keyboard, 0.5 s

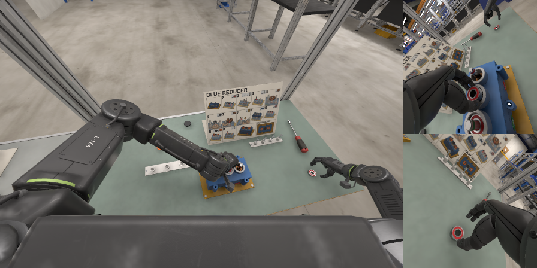R 563 637 219, 0 100 0, -21 0 98, 48, tips 12 8 104, 20 69 106, 5 70 105, -8 33 56, -18 33 50. L 116 564 201, 2 100 0, -74 1 -67, 30, tips 12 -17 104, 20 -60 106, 5 -60 105, -8 -35 51, -18 -34 45. Base. Head 0 56. Camera 1549, 0 83 56, 100 0 0

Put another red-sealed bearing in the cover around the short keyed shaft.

R> x1 L> f3 w1 x15
